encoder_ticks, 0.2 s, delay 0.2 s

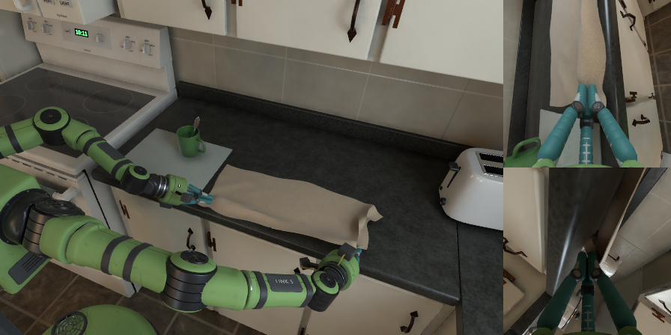R joints 49 93 -87 46 23 34 110, 417 -796 29, 88 -26 -40, 43 78 45, 4. L joints 93 -24 -110 78 -146 44 56, 436 -347 21, 52 -66 -54, -85 -32 -42, 3. Torso joints 647. Camera -168 -734 774, 70 28 -66, 39 -92 2
2608,3103,1057,2573,2313,2430,3301,4,3102,1780,798,2935,391,2553,2680,3,647

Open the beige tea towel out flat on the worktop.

2607,3103,1057,2571,2312,2431,3303,26,3100,1779,797,2937,386,2556,2682,44,647
